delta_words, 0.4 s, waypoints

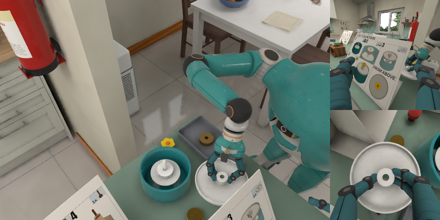R 147 794 438, -14 92 -37, -92 1 38, 28, tips 0 -23 144, 12 22 146, -12 23 146. L 318 664 218, -97 7 23, 23 -5 97, 126, tips 0 75 145, 12 -74 147, -12 -74 147. Base. Camera 1743, -3 73 68, 100 5 0

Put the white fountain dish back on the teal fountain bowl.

R left 29 up 111 away 7 tipaway 1 close 15t500526488i500480493m500478492 L right 0 B500500500
